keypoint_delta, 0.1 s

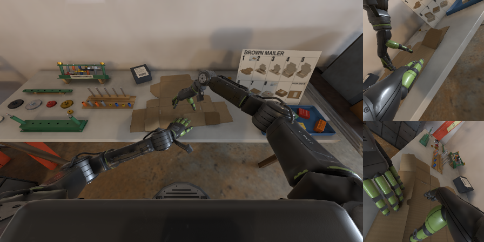R 16 540 473, 4 100 -1, -98 4 18, 96, tips 15 -12 123, 21 106 124, 4 106 125, -13 107 122, -28 104 102. L -7 589 309, 4 99 11, -42 11 -90, 29, tips 56 -104 74, 27 -143 97, 6 -152 103, -18 -143 99, -40 -121 87. Base. Head 0 55. Camera 1298, 0 82 57, 100 0 0

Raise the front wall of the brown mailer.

R500501501t499500500i500500500m501499500r500500500 L499486511498498491488507472t500500500i500500500m498522517r500505505l500499498 E500500
